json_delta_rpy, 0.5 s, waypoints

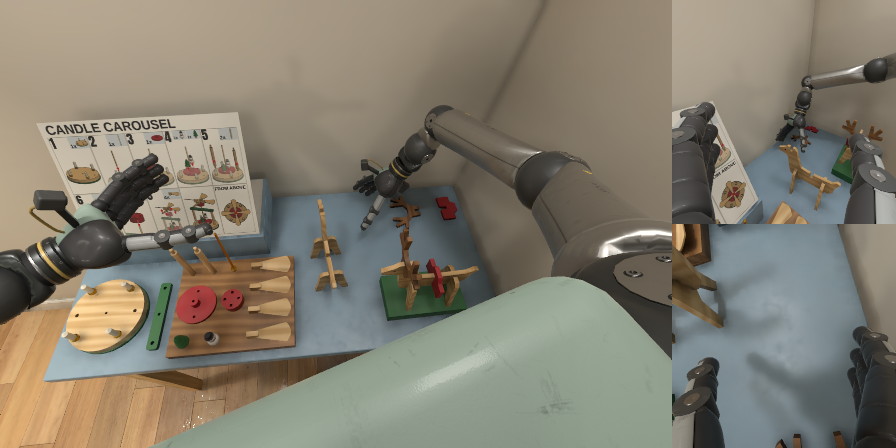R 585 -300 70, 9 54 -84, 91 -38 -15, 126, tips 0 -76 145, 23 74 147, 0 74 147, -23 74 147. L 477 96 414, 36 -93 -7, -93 -36 -5, 126, tips 0 76 145, 23 -74 147, 0 -74 147, -23 -74 147. Base. Camera 121 -27 778, 51 -20 -83, -37 -93 0

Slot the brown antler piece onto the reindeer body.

{"right": {"position": {"x": -18.0, "y": -131.8, "z": -26.0}, "rotation": {"roll": -32.4, "pitch": 4.6, "yaw": 7.2}, "thumb": {"thumb_x": 0.0, "thumb_y": 0.1, "thumb_z": 0.1}, "index": {"index_x": 0.0, "index_y": -0.4, "index_z": 0.0}, "middle": {"middle_x": 0.0, "middle_y": -0.3, "middle_z": 0.2}, "ring": {"ring_x": 0.0, "ring_y": -0.1, "ring_z": 0.1}}, "left": {"position": {"x": -0.2, "y": -0.2, "z": 0.1}}, "base": {"forward": 0.0, "left": -0.1, "turn_left": 0.0}}
